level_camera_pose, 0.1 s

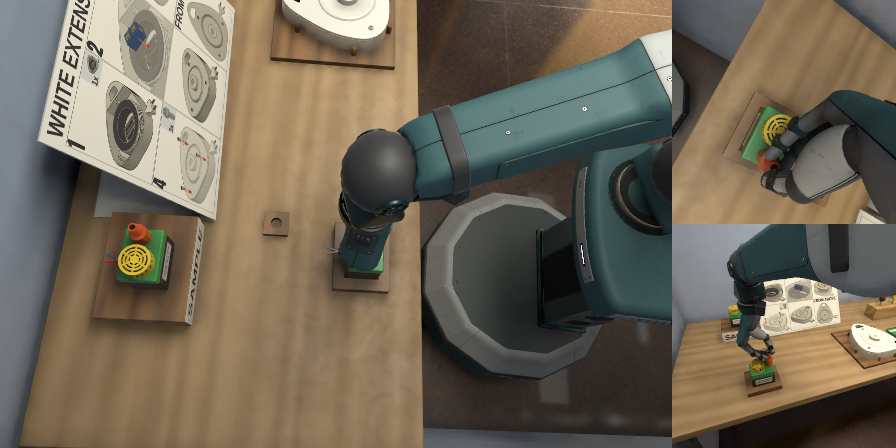R 95 644 213, 17 80 58, -24 60 -76, 7, tips 15 33 124, 25 56 126, 7 53 124. Camera 769, 7 95 31, 100 -7 0
R524661303517580558476560424007t500500500i500500500m500500500

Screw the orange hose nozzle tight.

R524661304534580549455560434000t502513496i498493497m500497499
